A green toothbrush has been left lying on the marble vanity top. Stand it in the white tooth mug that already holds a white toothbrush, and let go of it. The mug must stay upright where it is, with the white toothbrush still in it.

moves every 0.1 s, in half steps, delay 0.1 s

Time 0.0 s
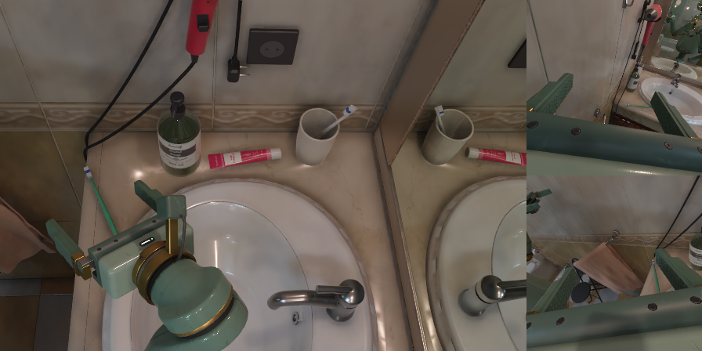C560 R462665330436534569577522560110e459696254 L335647379589515542541507409110e256694319

hold
R500504500e502496488 L500504500e488498498
R500518500e503494469 L500518500e470500498
R498534499e504502459 L500536500e462510499
R500546500e501510462 L499548502e463520497
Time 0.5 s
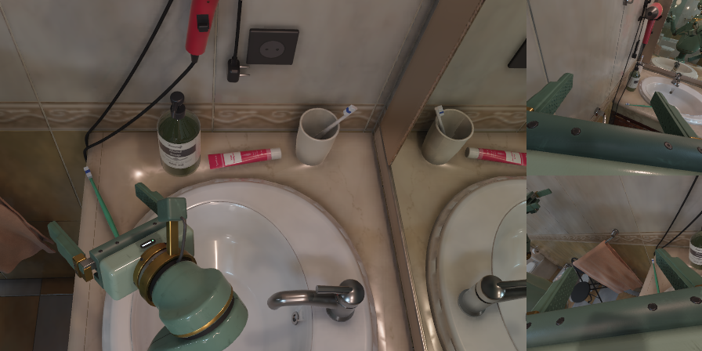C560 R462668330436534569576522560110e459695251 L335650380589515542542507409110e253694318

R499554502500500500500e496514468 L499554502e467526493
R500548500e497518476 L499548502e474526496
R501540498e497522485 L498542499e479528503
R500540500e499522486 L498540499e480528504
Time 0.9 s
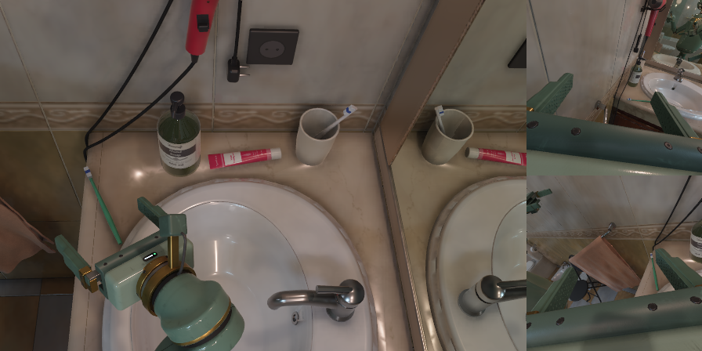C560 R462678330436534569576523560110e458698244 L335661380589515542542507409110e246699318

R500542500e497522485 L501542498e480526504
R498532499e500520487 L500532497e479522509
R500516497e503510490 Le482510511
Re502500494
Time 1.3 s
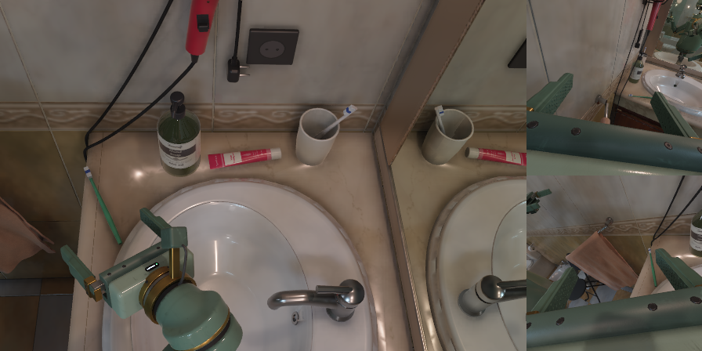C560 R462686330436534569577523560110e458702241 L335669380589515542542507409110e242704319

hold
hold
hold
R497514521492500494460
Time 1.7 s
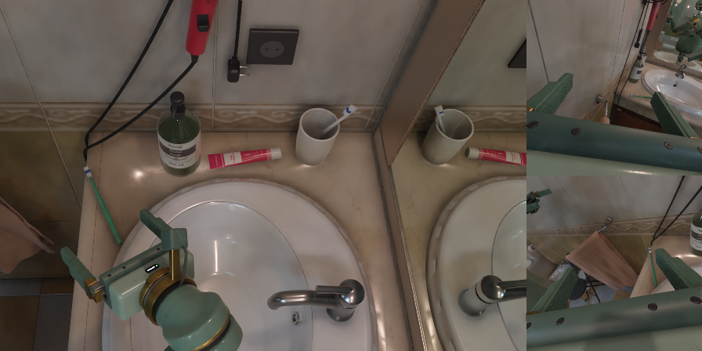C560 R462686330436534569577522560110e459702240 L335669379590515542541507409110e241704320

R496532544485500487460
R494548566477500481460
R492558577471500475466
R490566586469502471500
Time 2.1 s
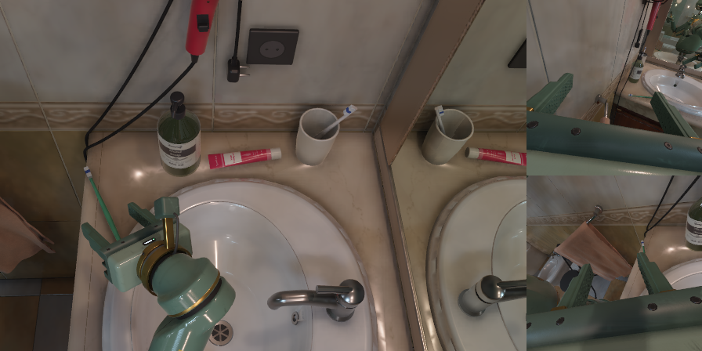C560 R461694340440549563579522558048e465700244 L335669379589515542541507409110e241704320

R490572586468502470500
R488574585468502467500
R488576582469504466500
R486576575470504464500
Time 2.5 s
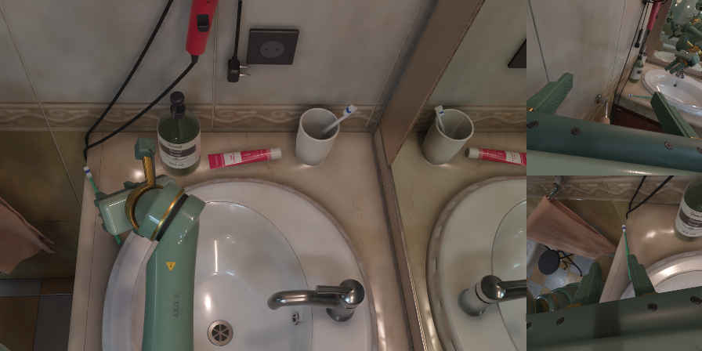C560 R459709358454574549583517553038e480690259 L335669379589515542541507409110e241704320

R487572568472504465500
R489564556475504468500
R491556545479504472500
R493548533484502476500
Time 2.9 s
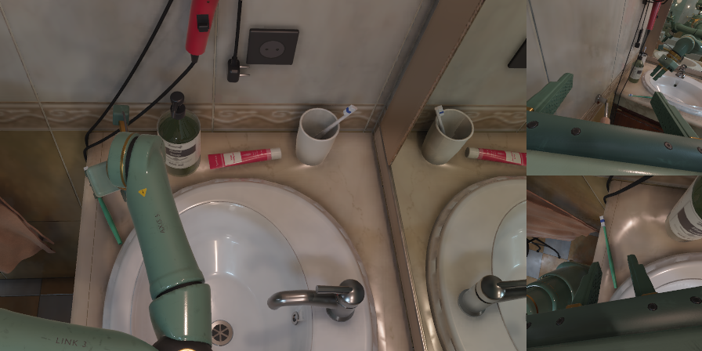C560 R456724371474591533587507549038e490677281 L335669380589515542541507409110e241704320

R495536525488502480500
R498520514493502486500
hold
hold
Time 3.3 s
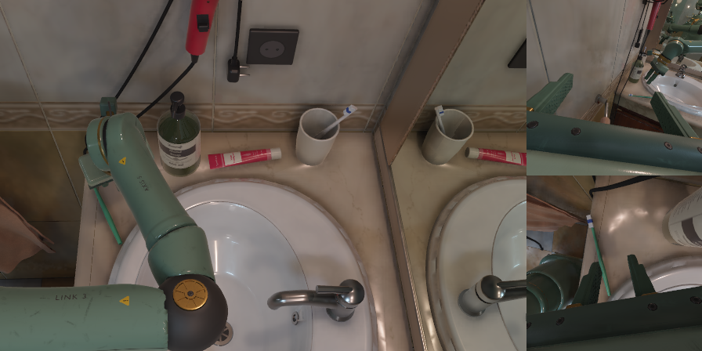C560 R455731376486596526588500548038e492666296 L335669380589515542541507409110e241704320

hold
R472516511
R447536523499500502500
R437554528
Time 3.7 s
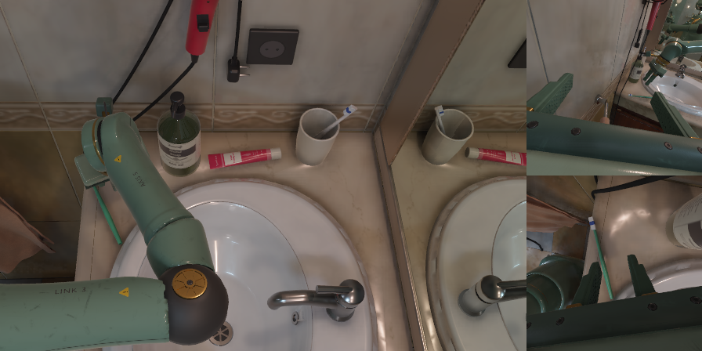C560 R452733377486596526588500548038e492664298 L335669379589515542541507409110e241704320

R442566525e470446600
R459568515e467458588
R478562505e470474569
R492548501e478490547
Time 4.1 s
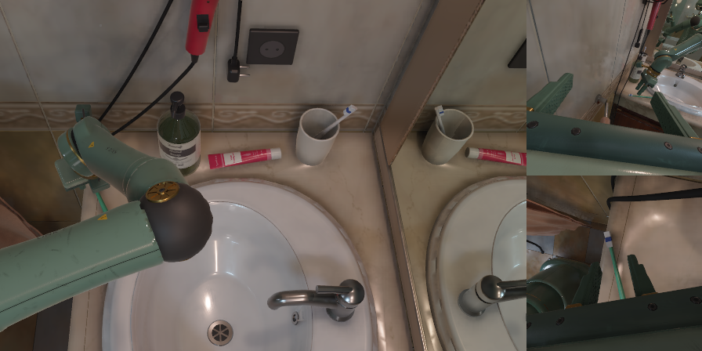C560 R442747382486596525588500548038e487653319 L335669380589515542541507409110e241704320

R497534500e487498528
R500518500e494500510
Re499502504
R500498500
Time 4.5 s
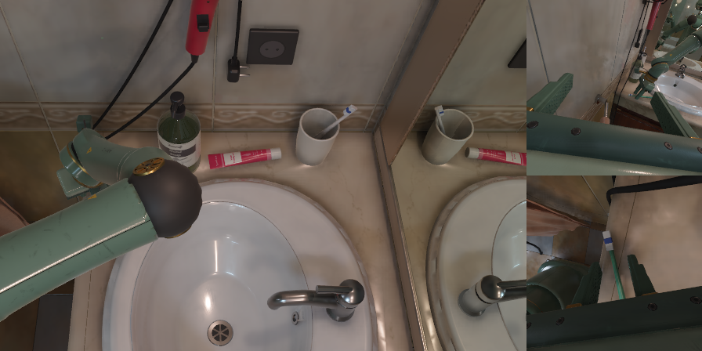C560 R441753382486596526588500548038e483652326 L335669379589515542541507409110e241704319

hold
hold
hold
R500500500500500500462
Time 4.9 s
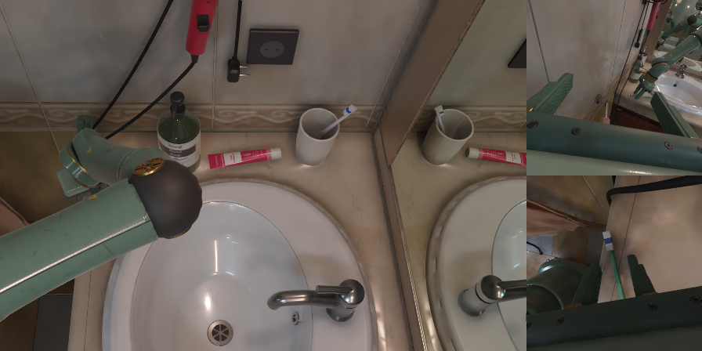C560 R441753382486596526588500548038e483652326 L335669380589515542541507409110e241704319

hold
hold
hold
R505488494503506503500e509494484 Le499500502
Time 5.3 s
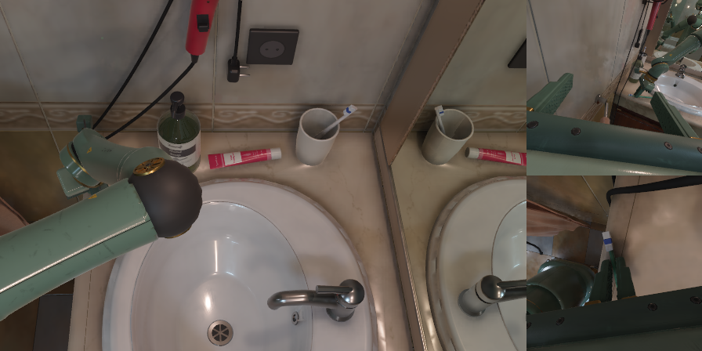C560 R441753382486596526588500548008e483652326 L335669379590515542541507409110e241704319

R517466486505516507500
R527454481509520508500
R534458479512518508500
R532466480513516506500
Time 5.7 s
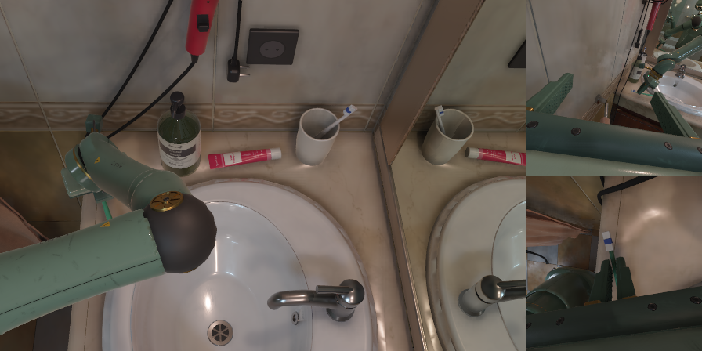C560 R447745379485593534593502537008e490656309 L335669379590515542541507409110e241704320

R530468483513514506500
R537466481515516504500
R566458475522524505500
R598450471530534505500
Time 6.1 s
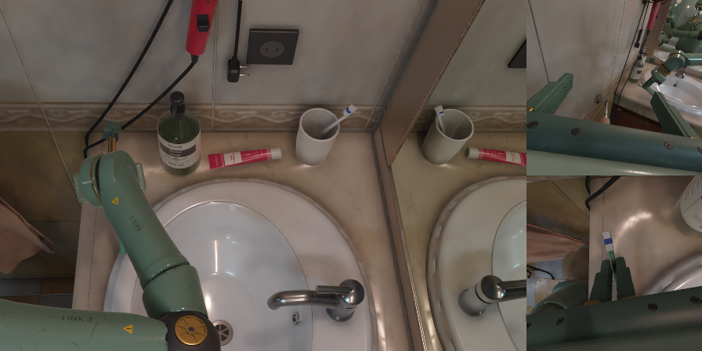C560 R453739375485589544596503528008e491678288 L335669380590515542541507409110e241704320

R620450473536538501500
R629454481538538498500
R629456497541536495500
R627454511544534495500
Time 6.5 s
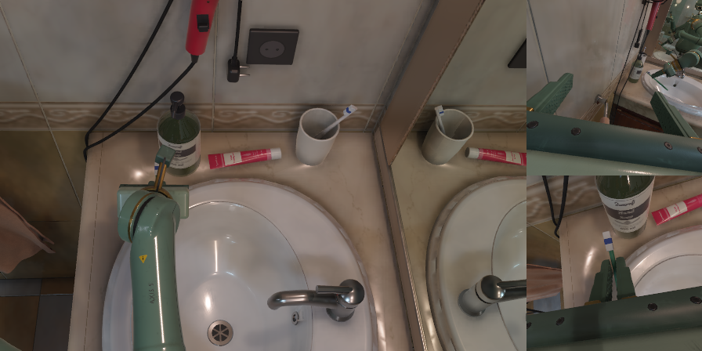C560 R477729371497574568600501503008e480694263 L335669379590515542541507409110e241704320

R624450524545530494500e468544491
R622446533543528492500e480540514
R617442542542526494500
R613438549542524494500
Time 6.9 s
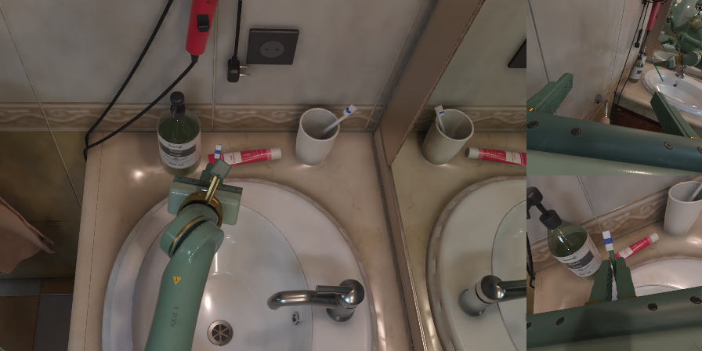C560 R502718377515549586598500483008e473703260 L335669379590515542541507409110e241704320

R608436552543524492500
R607434554543524492500
R607434554542524494500
R605436553539524494500
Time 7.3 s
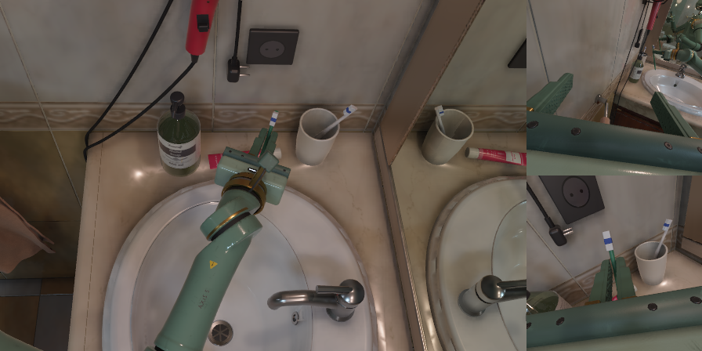C560 R524705389531521593595503468008e473710273 L335669379589515542541507409110e241704320

R599440550536524494500
R592448546534524497500
R581456540531522497500
R569466533527520496500e531452550
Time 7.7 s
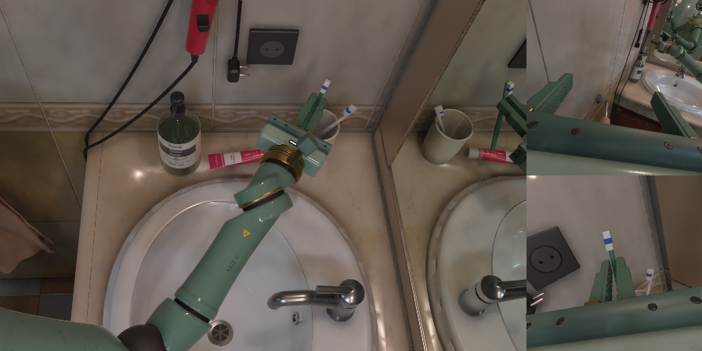C560 R544693400546496589589511455008e475710292 L335669380589515542541507409110e241704320

R557476522521518497500e539438528
R545482512518516497500e530446523
R527488505
hold
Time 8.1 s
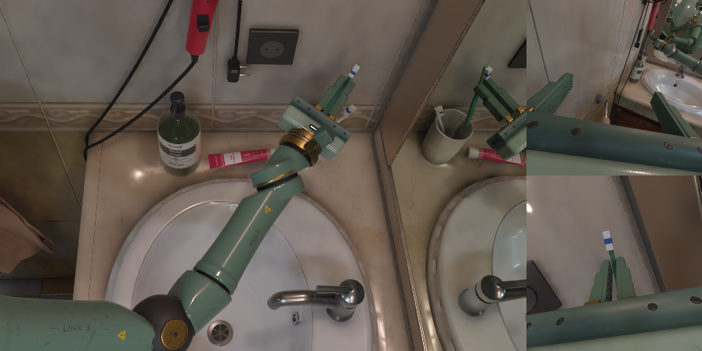C560 R555688404555481581583516447008e482699300 L335669379589515542541507409110e241704320

hold
hold
hold
hold
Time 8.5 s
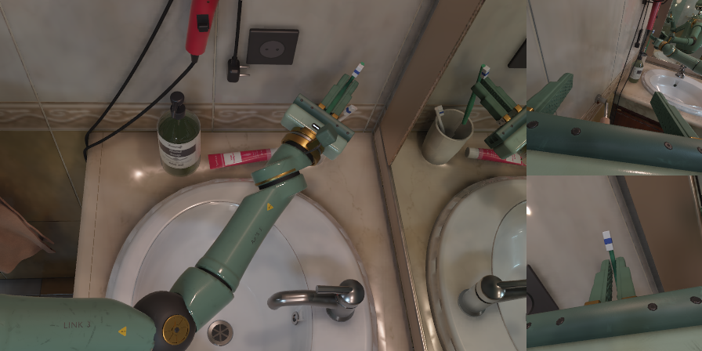C560 R555688404556481581583516447008e482698301 L335669379590515542541507409110e241704320

R500524500
R499550502
R499568502
R500574503
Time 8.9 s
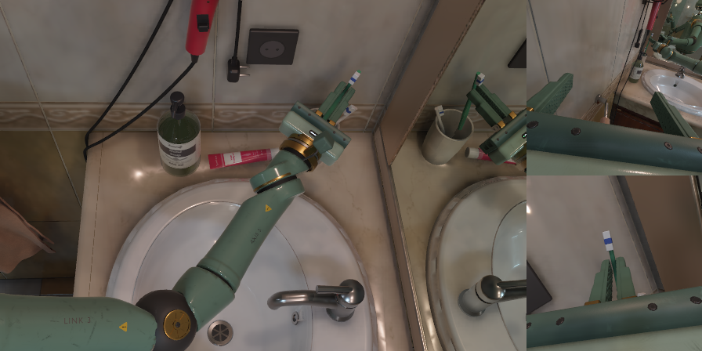C560 R555695404556481581583516447008e483697301 L335669379590515542541507409110e241704320

R499576502
R499576502
R499572502
R500564503
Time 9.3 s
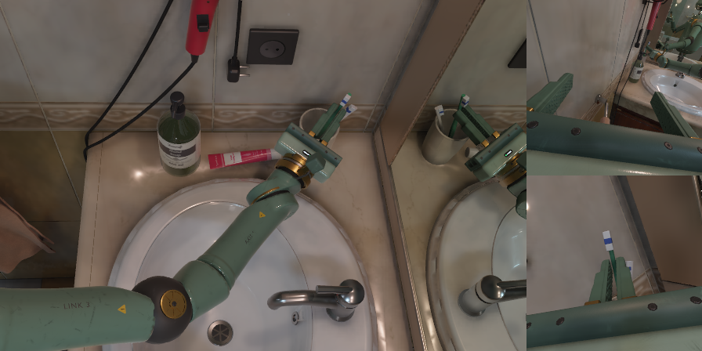C560 R555712404555481581583515447008e480699308 L335669379589515542541507409110e241704320

R499552502
R499536502
R500518500
hold
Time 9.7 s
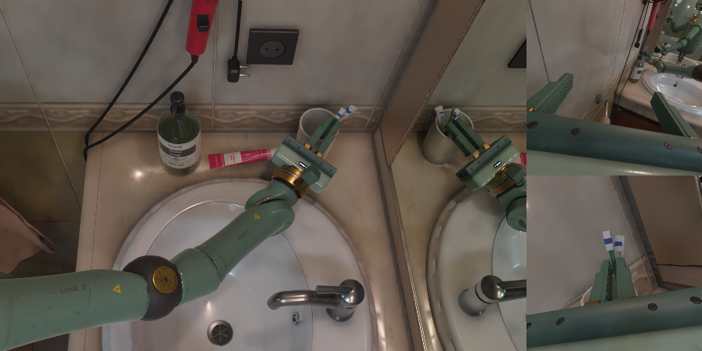C560 R555719404555480581583515447008e477701315 L335669379590515542541507409110e241704320

hold
hold
R502502501500500500500
hold
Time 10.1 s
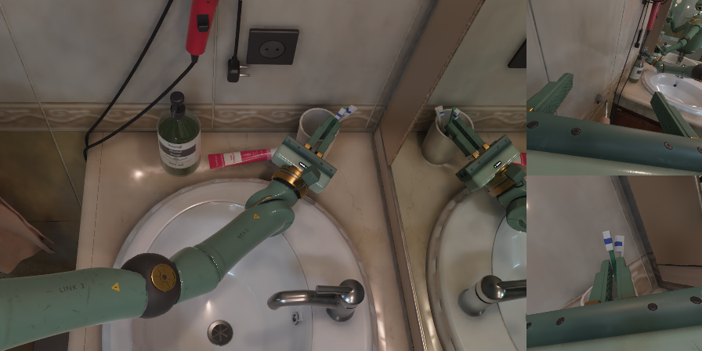C560 R556719404555480581583516447008e476700316 L334669379590515542541507409110e241704320

hold
hold
hold
R500500500
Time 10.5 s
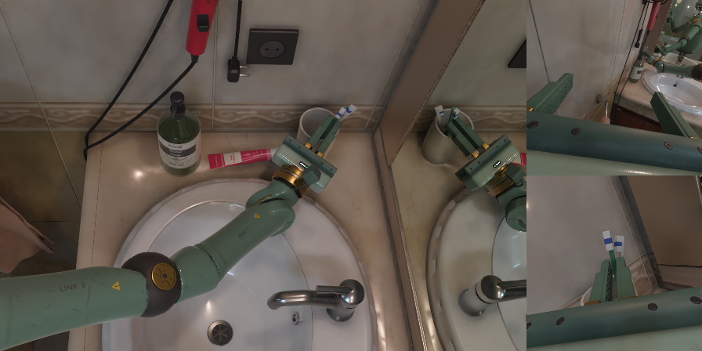C560 R556719404555480581583516447008e476700316 L335669379590515542541507409110e241704320

hold
hold
hold
R500500500500500500540
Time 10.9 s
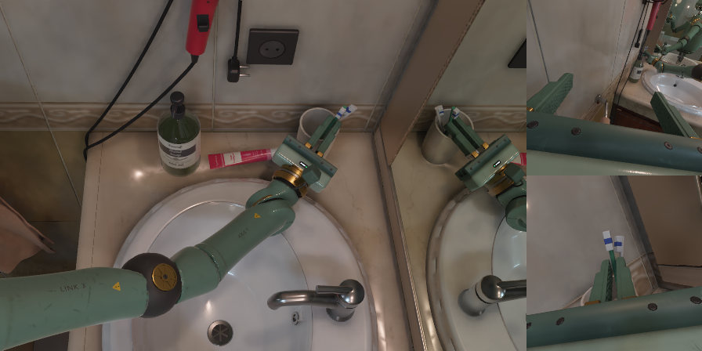C560 R556719404555480581583516447008e477700316 L335669379590515542541507409110e241704320

R500500500500500500540
R501498498500500500532
hold
hold
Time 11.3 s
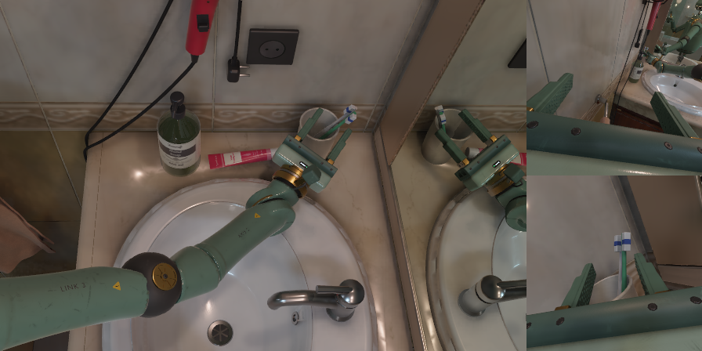C560 R556719404555480581583516447060e477700316 L335669380590515542541507409110e241704320

hold
R497500497
R487502478
R474500457500502500500
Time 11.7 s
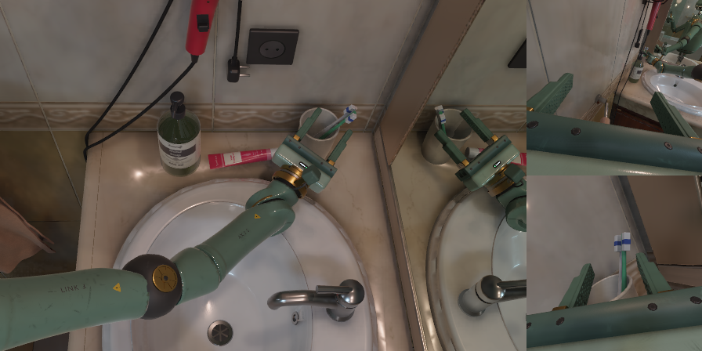C560 R555720404555480581583516447060e477700315 L335669380590515542541507409110e241704320

R464484438
R456468428
R454456427
R456450428
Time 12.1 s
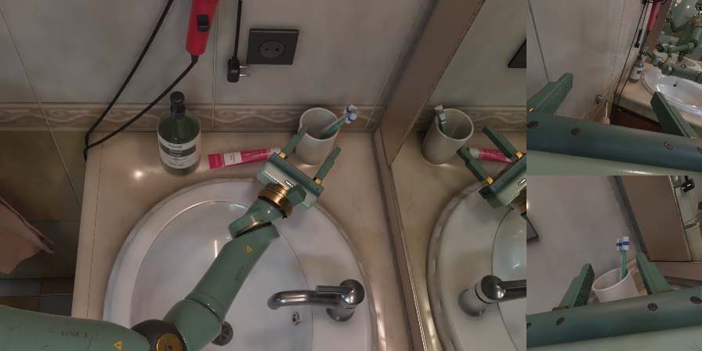C560 R547716392556481581583516446060e480704292 L335669379590515542541507409110e241704320

R462450436e479512411
R469454447
R480470468
R492488488500500497500
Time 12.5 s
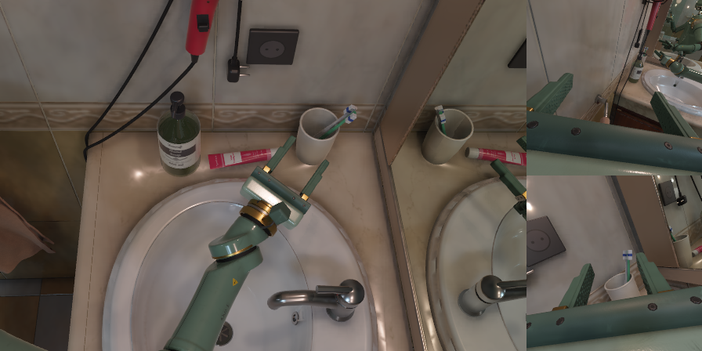C560 R539707380556482581583516447060e476706273 L335669379590515542541507409110e241704320

hold
hold
hold
hold
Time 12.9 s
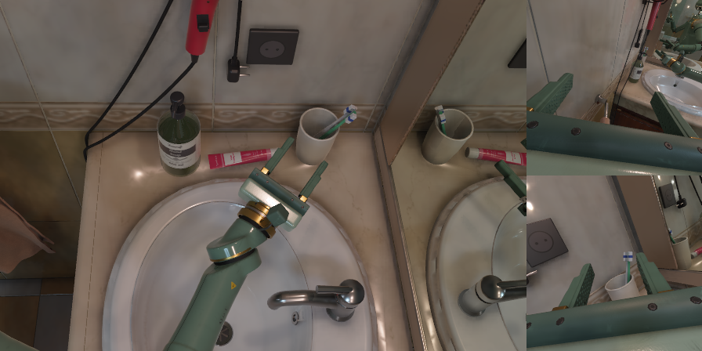C560 R539707380555481581583515447060e476706271 L335669380590515542541507409110e241704320

hold
hold
hold
hold
